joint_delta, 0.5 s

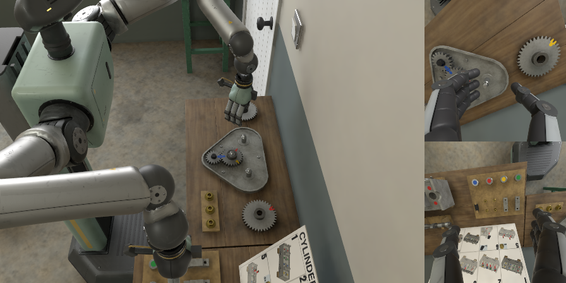R joints 12 127 -10 118 -75 34 25, 354 -501 283, 0 0 -100, 0 100 0, 126, tips 0 -75 145, 23 74 147, 0 74 147, -23 74 147. L joints 109 25 -118 95 -67 18 34, 547 128 113, -4 -4 -100, 57 82 -6, 57, tips 0 38 145, 23 -36 147, 0 -36 147, -23 -36 147. Torso joints 704. Base. Camera 432 -778 1093, 1 62 -78, 100 -2 -1

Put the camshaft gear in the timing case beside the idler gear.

R500500500499500500499500 L519554427468522518218499t500500500i500499499m500500500r500500500 B500500500
